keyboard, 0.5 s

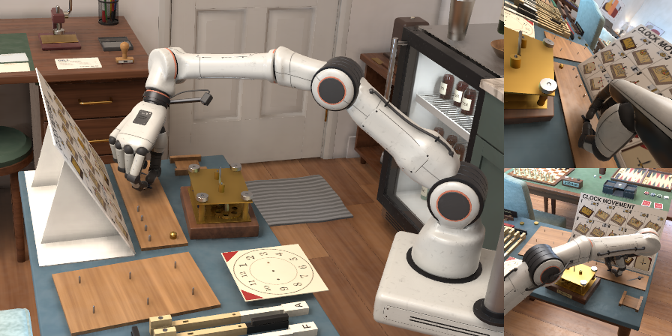R -192 891 1644, -1 100 -6, -41 -5 -91, 1, tips 25 50 154, 26 80 156, 9 64 89, -14 60 80, -31 59 72. Base. Camera 913, 3 45 89, 100 -7 0

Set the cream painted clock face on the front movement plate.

> f14 k1 q1 l6 x1
